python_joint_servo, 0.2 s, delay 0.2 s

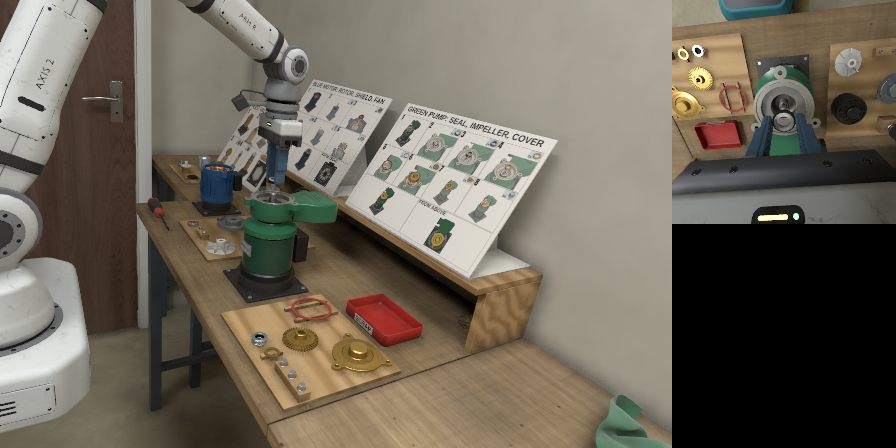R joints -17 18 99 0 63 16, 544 149 1033, -1 -1 -100, -2 100 -1, 29. Torso joints 455. Camera 137 -709 1292, 52 78 -35, 85 -51 14
arm.servo_j([-0.300, 0.320, 1.729, -0.006, 1.099, 0.287])
arm.gripper.move(0.029)
torso.move(0.455)

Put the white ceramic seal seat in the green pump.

arm.servo_j([-0.301, 0.326, 1.738, -0.004, 1.083, 0.287])
arm.gripper.move(0.023)
